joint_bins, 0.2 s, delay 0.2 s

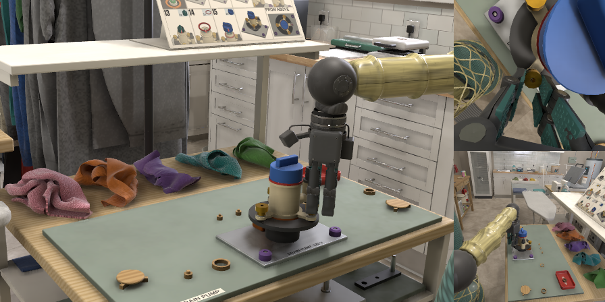R joints 138 59 62 127 -63 -88 31, 539 -246 108, 0 0 -100, 50 -87 0, 22. Torso joints 406. Camera -42 660 533, 64 -71 -30, -73 -68 3

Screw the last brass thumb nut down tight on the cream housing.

135 122 119 127 133 134 206 38 127
